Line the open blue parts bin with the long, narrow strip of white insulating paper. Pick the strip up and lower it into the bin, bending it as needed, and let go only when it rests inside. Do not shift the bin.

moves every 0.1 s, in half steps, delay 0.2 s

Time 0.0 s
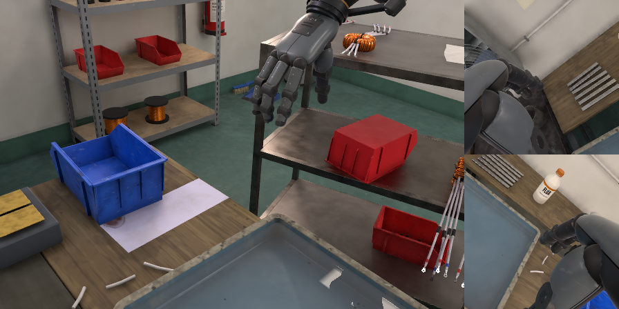C531 R529569398500600500426500432096t517487622i529606624m506607625r482607621e609524480 L544523287500600500573500568096t517513622i529394623m506393625r482393621e644473267

hold
R497500502500502500500t500505502i499494501m500494500r501494500
R492500503500508500500t500511502i499489501m500488500r501488500
R480498506499516503500i499489501m500488500r501488500
R469498511500524504500t500510500i499488500m500488500r501489500
R462500515500530504500t500510500i499488500m500488500r501488500
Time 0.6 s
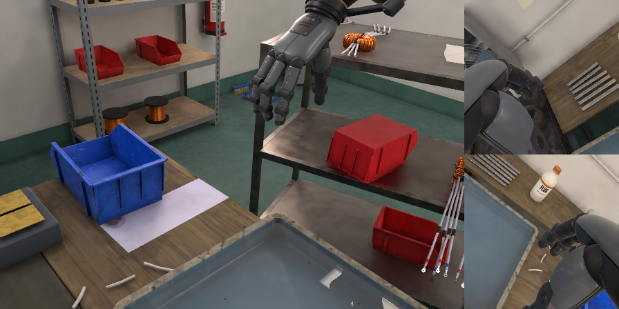C531 R528569398500600500424500435087t517494624i528597625m506599625r483598621e608524479 L544523287500600500573500568096t517513622i529394623m506393625r482393621e644473267

R458500515500534504500t500510500i499489500m500488500r501488500
R455500515500536504500t500512500i499489500m500488500r501488500
R456500514500534504500t500511500i499488500m500488500r501488500
R455500515500534504500t500510500i499488500m500488500r501488500
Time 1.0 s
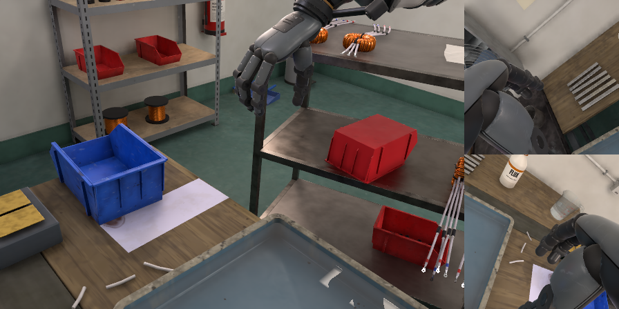C531 R519569401497600500411498455061t517506624i527584625m506584625r484584621e607530476 L544523287500600500573500568096t517513622i529394623m506393625r482393621e644473267

R454502513500534504500t500509500i499488500m500488500r501488500
R456500514500534504500t500509500i499488500m500488500r501488500
R458498515500534504500t500510500i499494500m500495500r500494500
R456498514502534506500t500511500i500495500m500494500r500495500
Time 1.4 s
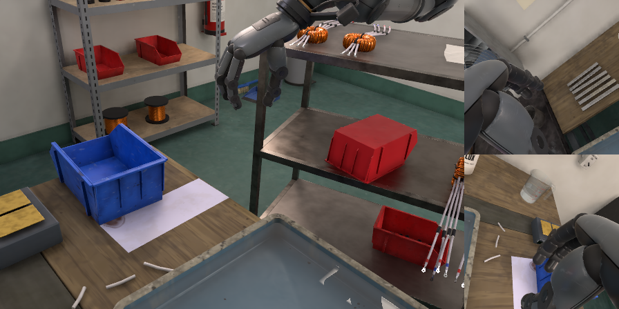C531 R509569404495600501402495480035t517518624i526569625m506570625r485570621e602537470 L544523287500600500573500568096t517513622i529394623m506393625r482393621e644473267

R454498510502536506500t500504499i500496499m500498499
R454500510500536504500t501515496i499489497m500492498e460516471
R455502512502534503500t500503500i500499500m500499500
R456502514502534503500t501510498i500496499m500498500
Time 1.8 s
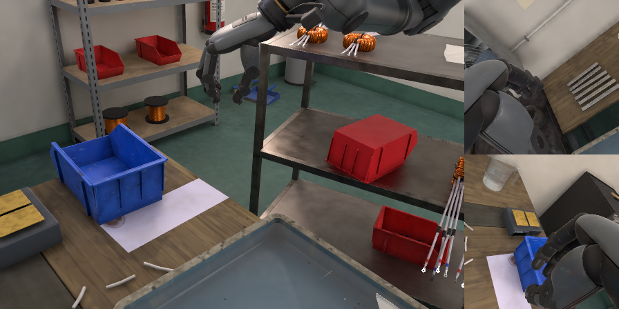C531 R499569407492600503401492507018t517528624i525562625m506563624r486563621e595543464 L544523287500600500573500568096t517513622i529394623m506393625r482393621e644473267

R456500514500534504500t502518494i499492497m500496499
R456500514500534504500t500501500i500501500m500499500
R456500514502534506500t499492503i501506502m500502501
R455500512502534506500
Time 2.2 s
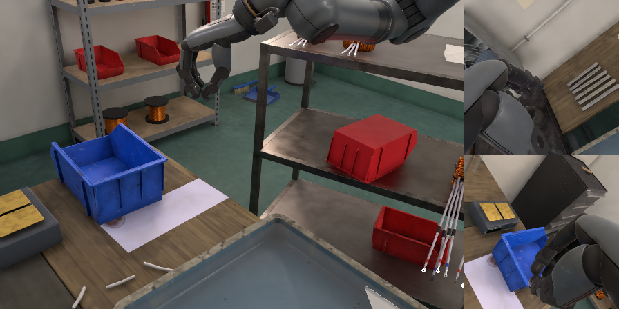C531 R489569410491599506406489532000t518543620i524554622m506559623r486563621e586545457 L544523287500600500573500568096t517513622i529394623m506393625r482393621e644473267

R455500512500534504500t499493502
R456500514500534504500i500501500
R458498515500534504500
R460498516500532504500e460492467
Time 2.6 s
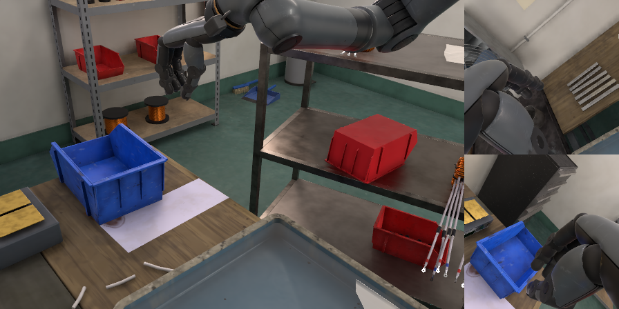C531 R479570413489599509418486556014t517532624i525562625m506562625r486563621e578547448 L544523287500600500573500568096t517513622i529394623m506393625r482393621e644473267

R464498514502528503500
R473500510502520503500
R483502504499512503500
R492500503499508503500
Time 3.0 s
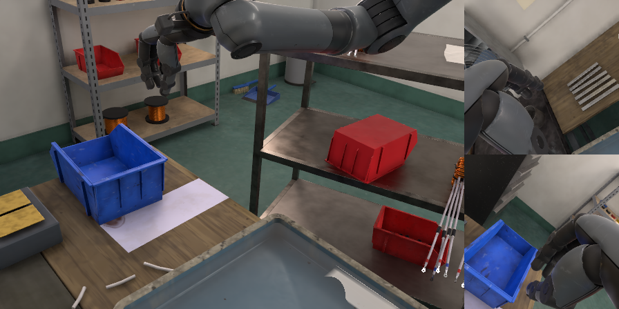C531 R470569417489599513433484573014t517532624i525562625m506562625r486563621e569546440 L544523287500600500573500568096t517513622i529394623m506393625r482393621e644473267

R498498501
R502498499500500500500
hold
R500500500
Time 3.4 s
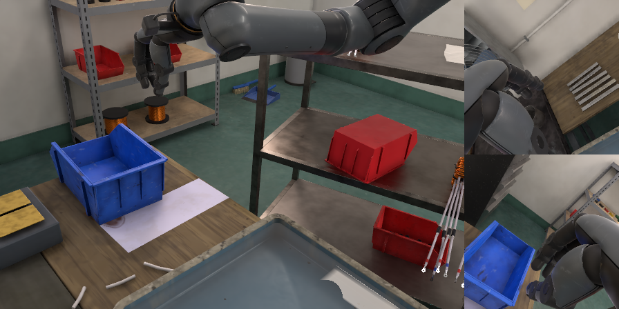C531 R469570417489599513437483576014t517532624i525562625m506562625r486563621e567546437 L544523287500600500574500568096t517513622i529394623m506393625r482393621e644473267

R500504500 L500502500
R500510500e499508503 L500510500e500510500
R500518500e498518501 L502520499e500520500
R500526500e498530501 L502528499e500530500
R500536500e500538500 L500534500e500536500
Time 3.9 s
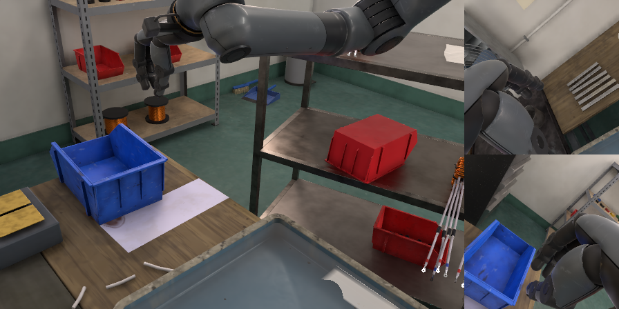C531 R469571417489599513437483576014t517532624i525562625m506562625r486563621e567546437 L544524287500600500574500568096t517513622i529394623m506393625r482393621e644474267

R500544500e502542499 L500544500e500542500
R500550500e502542499 L500550500e500544500
R500550500e502542499 L500550500e500544500
R500544500e500542500 L501542502e500542500
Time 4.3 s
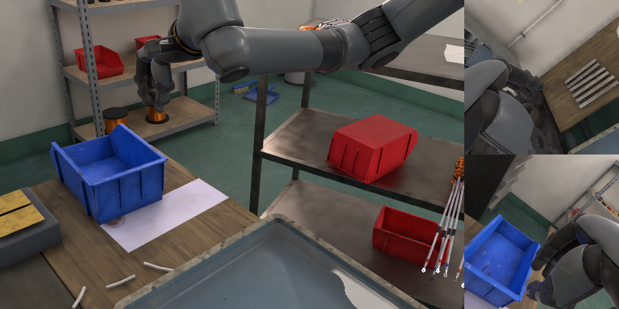C531 R469579417489599513437483576014t517532624i525562625m506562625r486563621e567554437 L544532287500600500573500568096t517513622i529394623m506393625r482393621e644482267

R500542500e500542500 L501542502e500542500
R503538501e500542500 L500540500e500542500
R503540501e500542500 L500540500e500542500
R500542500e500542500 L500542500e500542500
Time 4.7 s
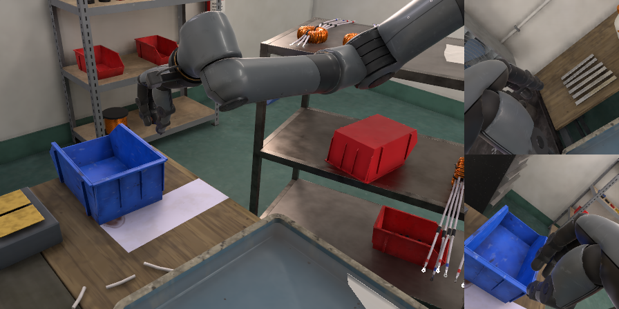C531 R468589417489599513437483576014t517532624i525562625m506562625r486563621e567563437 L544542287500600500573500568096t517513622i529394623m506393625r482393621e644491267

R500540500e498540501 L500540500e500540500
R500540500e500540500 L500540500e500540500
R500538500e500540500 L502538499e500540500
R500540500e500540500 L502542499e500542500
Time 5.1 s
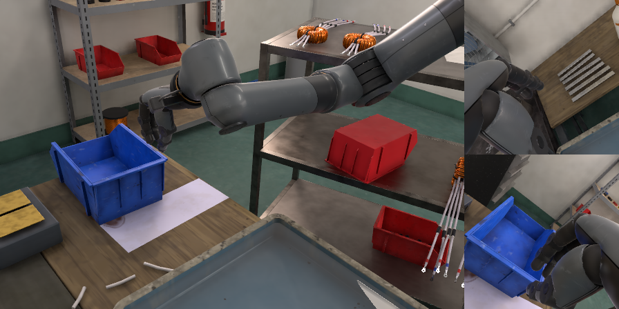C531 R469598417489599513437483576014t517532624i525562625m506562625r486563621e567572437 L544551287500600500574500568096t517513622i529394623m506393625r482393621e644501267

R500538500e500540500 L500540500e500540500
R500540500e500540500 L501540502e500540500
R500538500e500540500 L500538500e500540500
R500540500e500540500 L500538500e500540500
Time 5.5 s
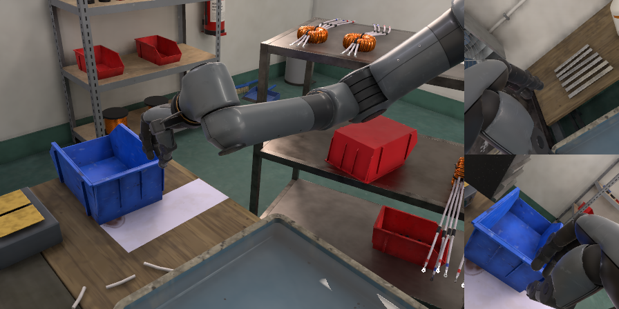C531 R469607417489599513437483576014t517532624i525562625m506562625r486563621e567581437 L544560287500600500573500568096t517513622i529394623m506393625r482393621e644510267

R500540500e500540500 L500538500e500540500
R502538499e500540500 L500538500e500540500
R500538500e500540500 L500540500e500540500
R501540502e500540500 L501540502e500540500
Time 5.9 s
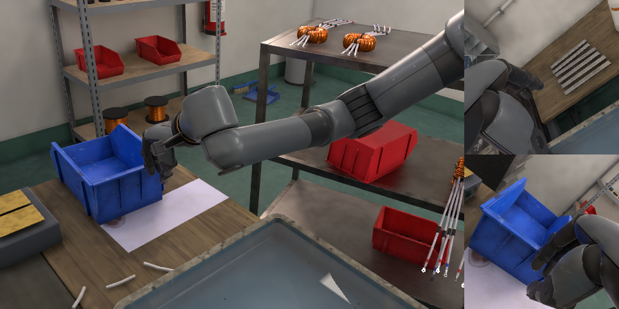C531 R469616417489599513437483576014t517532624i525562625m506562625r486563621e567590437 L544569287500600500574500568096t517513622i529394623m506393625r482393621e644518267

R501540502e500540500 L501540502e500540500
R500538500e500540500 L502540499e500540500
R500538500e500540500 L502538499e500538500
R500532500e498538501 L500532500e500536500
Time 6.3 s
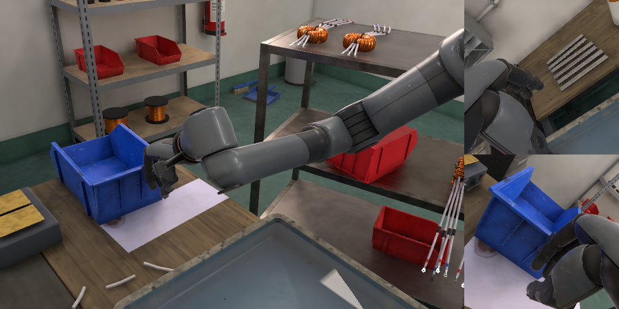C531 R469625417489599513437483576014t517532624i525562625m506562625r486563621e567599437 L544578287500600500574500568096t517513622i529394623m506393625r482393621e644527267

R502522499e497532502 L500522500e500530500
R500512500e498520501 L500512500e500518500
R500504500
hold
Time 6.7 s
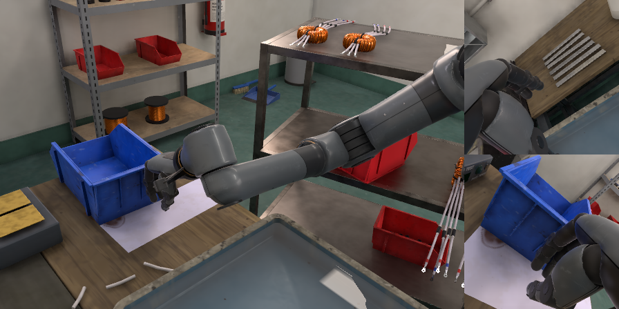C531 R469632417489599513437483576014t517532624i525562625m506562625r486563621e567607438 L544585287500600500574500568096t517513622i529394623m506393625r482393621e644535267

hold
hold
R496512505 L500502500
R490524511
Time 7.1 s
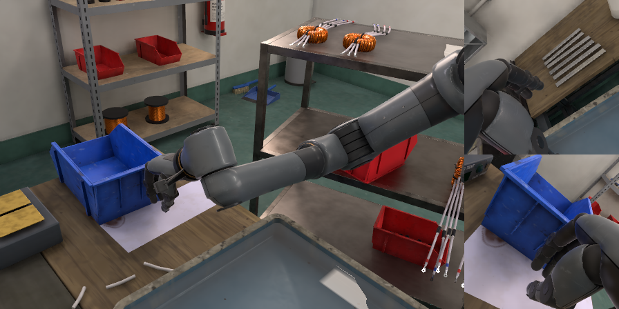C531 R469632417489599513437483576014t517532624i525562625m506562625r486563621e566608438 L544585287500600500573500568096t517513622i529394623m506393625r482393621e644536267

R486532516
R484534515
R487536513
R493532512
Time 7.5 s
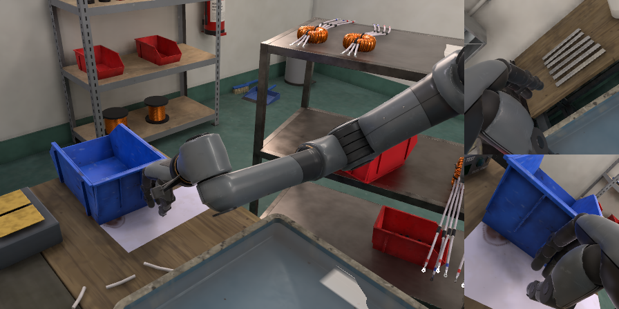C531 R466637420489599513437483576014t517532624i525562625m506562625r486563621e567608437 L544585287500600500574500568096t517513622i529394623m506393625r482393621e644536267

R497526507
R499520503t500498500i500502500m500502500r500501500
R503516498t501494500i500505500m500505500r500504500
R507516496t501496500i500502500m500502500r500501500
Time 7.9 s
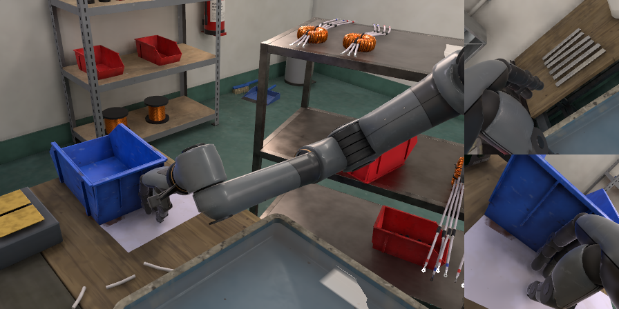C531 R465642421488599513437483576014t516532624i525562625m506562625r486563621e567609437 L544585287500600500574500568096t517513622i529394623m506393625r482393621e644536267

R506514494t500488500i501506500m500506500r499506500
R505510492t500488501i500502500m500502500r500502500
R505510492t500480502i501507500m500507500r499507500
R506508491t500475502i501509500m500509500r499509500
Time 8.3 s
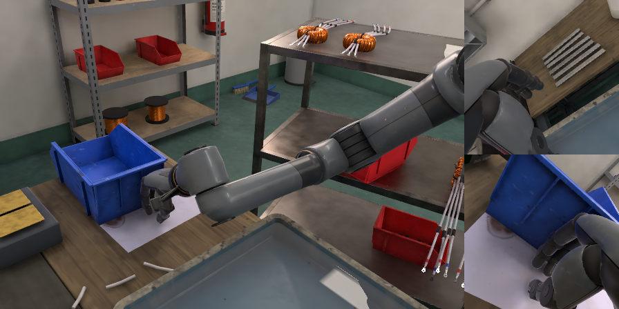C531 R466643421488599513437483576017t517534621i525567625m506567625r486567621e568609437 L544585287500600500574500568096t517513622i529394623m506393625r482393621e644536267

R506510494501500497500t500474501
Rt500475501m500506500
Rt499478500
Rt499481500
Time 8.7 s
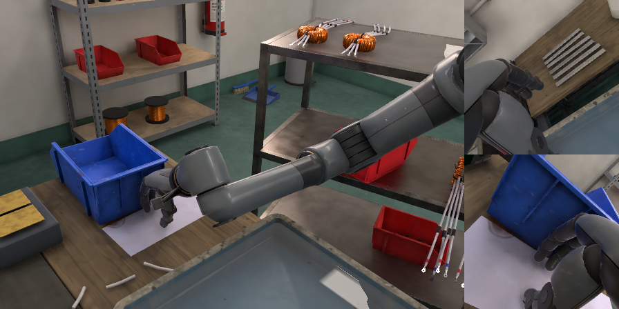C531 R466642420489599513437483576039t518521622i526576625m506575625r485576621e568609436 L544585287500600500573500568096t517513622i529394623m506393625r482393621e644536267

Rt499483500
R503516498502500499500t499487500
Rt498489501
Rt498490501
Rt498491501m500499500
